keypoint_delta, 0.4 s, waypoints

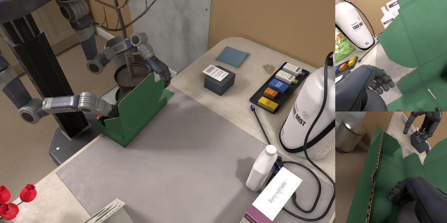R -259 950 738, 11 98 -13, 83 -2 55, 45, tips 14 16 124, 21 74 125, 4 78 125, -13 78 121, -27 80 109. L -98 875 907, -1 96 -29, -79 17 58, 47, tips 15 -16 124, 21 -78 125, 4 -78 125, -12 -79 122, -28 -80 109. Base. Camera 1719, -5 76 64, 100 6 0

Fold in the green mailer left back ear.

R498512499483500492510500510t504487500i500507501m500500501r500500500l500500500 L543538487495497475501485471t500500500i500500500m500501500r500500500l500500500 B500500500
